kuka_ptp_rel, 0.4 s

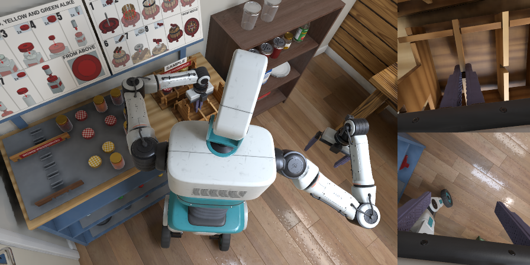R joints -60 56 82 132 -90 114 -140, 190 -484 1007, 0 0 -100, -50 -86 0, 128. L joints 81 21 -92 89 82 -85 103, 469 65 884, -1 1 -100, 57 -82 -1, 8. Torso joints 400. Base. Camera -311 116 2054, 48 -5 -88, 4 -100 8

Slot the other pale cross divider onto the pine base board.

R: PTP_REL {A1 0.01, A2 -0.10, A3 0.05, A4 0.06, A5 0.00, A6 0.02, A7 -0.05}
L: PTP_REL {A1 0.00, A2 0.09, A3 0.05, A4 0.08, A5 0.09, A6 0.00, A7 -0.02}
L: GRIP(32.2)
